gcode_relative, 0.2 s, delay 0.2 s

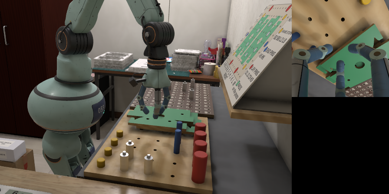R 384 -250 985, 0 0 -100, -31 95 0, 36, tips 0 -26 147, 23 13 146, -22 13 146. Base. Camera 500 -1054 1311, -17 93 -32, 98 19 3

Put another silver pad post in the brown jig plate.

G91 G1 X-10.8 Y-43.6 Z-1.7 A0.1 B-0.5 C0.0 S36.4
